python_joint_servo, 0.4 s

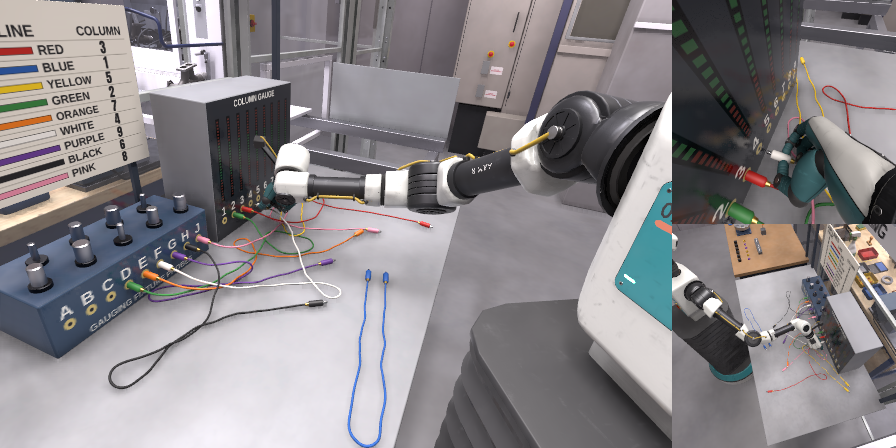R joints 9 56 68 22 -66 125, 404 -739 38, 56 -9 -82, -48 -84 -24, 2, tips 17 34 106, 19 57 108, 6 45 62, -10 43 56, -22 42 51. Torso joints 370. Base. Camera 400 186 515, -19 -86 -48, -98 17 8
arm.servo_j([0.150, 0.971, 1.189, 0.379, -1.156, 2.184])
arm.gripper.move(0.002)
arm.move_thumb(0.017, 0.034, 0.106)
arm.move_index(0.019, 0.057, 0.108)
arm.move_middle(0.006, 0.045, 0.062)
arm.move_ring(-0.010, 0.043, 0.056)
arm.move_little(-0.022, 0.042, 0.051)
torso.move(0.370)
base.move(0.000, 0.000, 0.000)

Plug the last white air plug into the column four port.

arm.servo_j([0.250, 0.928, 1.099, 0.336, -1.147, 2.114])
arm.gripper.move(0.000)
arm.move_thumb(0.018, 0.039, 0.104)
arm.move_index(0.019, 0.053, 0.106)
